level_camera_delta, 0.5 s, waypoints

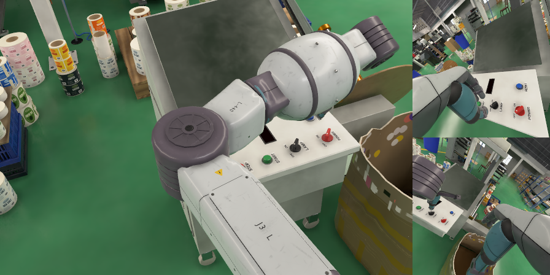R 496 474 764, 0 100 0, -31 0 95, 119, tips 21 -14 152, 30 130 154, 6 130 155. L 195 661 812, 0 100 0, 83 0 -56, 23, tips 22 -36 153, 30 -79 155, 6 -80 154. Camera 1581, -7 66 74, 99 11 0

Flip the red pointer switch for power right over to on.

R500501499500500500500 L558591557501486500502t499501501i500499500m500500501
